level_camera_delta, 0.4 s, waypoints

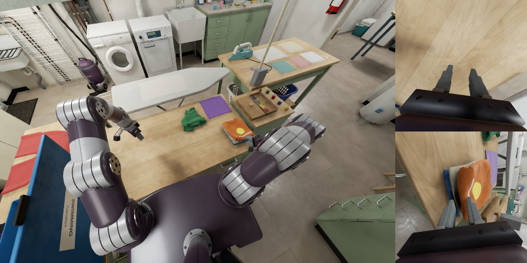R 340 770 443, -31 65 69, -26 -76 59, 28. L -368 702 431, 6 100 8, -81 0 59, 40. Base. Camera 1643, 0 83 55, 100 0 0

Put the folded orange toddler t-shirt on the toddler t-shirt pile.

R507491480489500494505 L500500500500500500500
